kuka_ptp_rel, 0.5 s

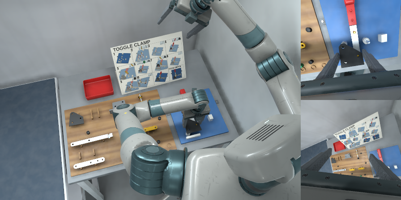R joints 84 -10 -49 69 62 -97 72, 683 221 557, 23 43 -87, -2 -89 -45, 128. L joints 44 25 -73 104 48 -94 92, 489 77 77, 0 0 -100, 35 -94 0, 77. Torso joints 929. Camera -100 211 1292, 50 8 -86, 13 -99 -1

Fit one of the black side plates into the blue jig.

L: PTP_REL {A1 -0.74, A2 -0.24, A3 -0.33, A4 -1.38, A5 -0.88, A6 1.24, A7 -0.69}
L: GRIP(67.0)
